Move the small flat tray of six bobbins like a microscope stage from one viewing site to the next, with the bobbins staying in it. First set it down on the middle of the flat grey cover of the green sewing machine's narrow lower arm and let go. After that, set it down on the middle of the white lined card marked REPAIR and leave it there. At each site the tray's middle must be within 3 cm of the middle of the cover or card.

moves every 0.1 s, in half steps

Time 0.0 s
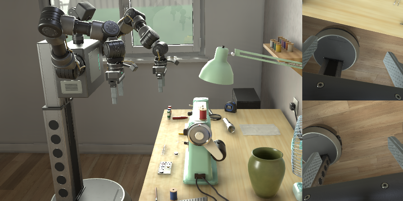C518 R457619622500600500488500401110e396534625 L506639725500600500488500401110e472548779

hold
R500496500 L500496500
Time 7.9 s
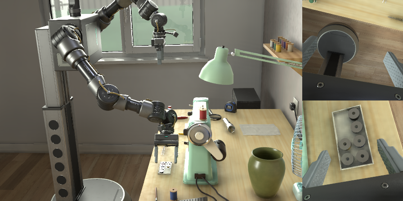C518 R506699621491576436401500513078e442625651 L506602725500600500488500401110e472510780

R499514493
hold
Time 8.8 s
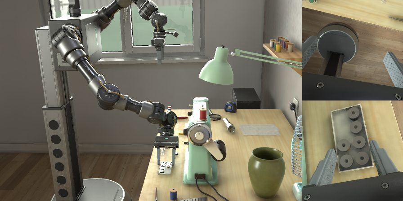C518 R506700621492576436401500513055e443625651 L506602726500600500488500401110e472510780

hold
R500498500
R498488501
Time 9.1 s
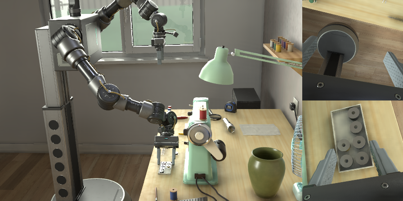C518 R506700621492577436401500513055e443625651 L506602726500600500488500401110e472510780

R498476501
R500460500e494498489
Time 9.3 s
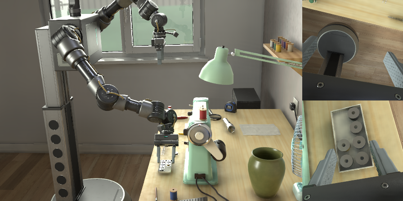C518 R506697621492577436401500513055e442625650 L506602726500600500488500401110e472510780

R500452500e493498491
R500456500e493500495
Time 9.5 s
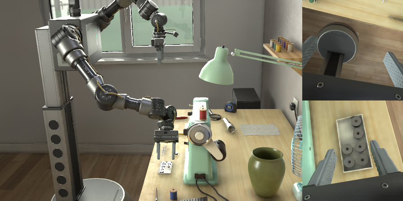C518 R506692621492577436401500513056e441625649 L506602725500600500488500401110e472510780

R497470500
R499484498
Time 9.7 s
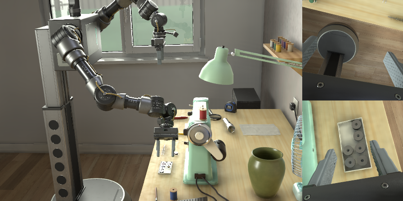C518 R506689621492577436401500513056e440625649 L506602726500600500488500401110e472510780

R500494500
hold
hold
